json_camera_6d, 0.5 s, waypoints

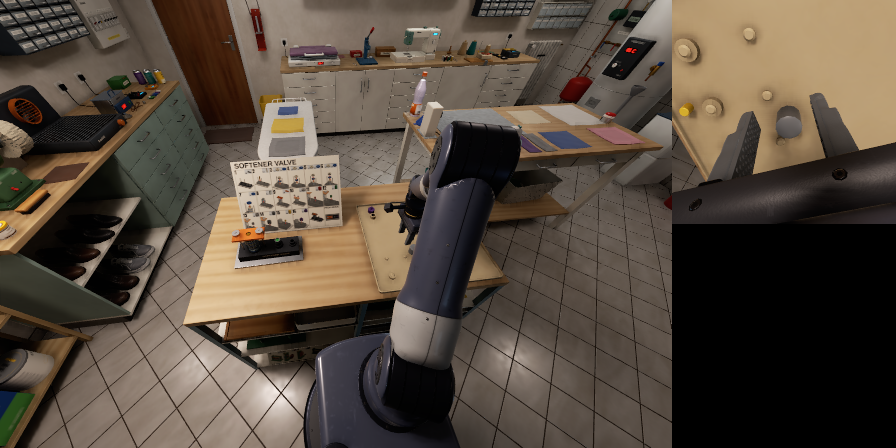R 253 44 822, 0 67 75, -20 -73 65, 46. Base. Head -8 49. Camera 754, 0 -66 -75
{"arm": {"position": [0.253, 0.044, 0.822], "rotation": [-0.980, 0.147, -0.136, -0.201, -0.731, 0.652], "gripper": 0.046}, "base": [0.000, 0.000, 0.000], "head": [-0.146, 0.850]}

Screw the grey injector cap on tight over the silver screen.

{"arm": {"position": [0.308, 0.069, 0.850], "rotation": [-0.974, 0.166, -0.152, -0.225, -0.726, 0.650], "gripper": 0.046}, "base": [0.000, 0.000, 0.000], "head": [-0.148, 0.850]}
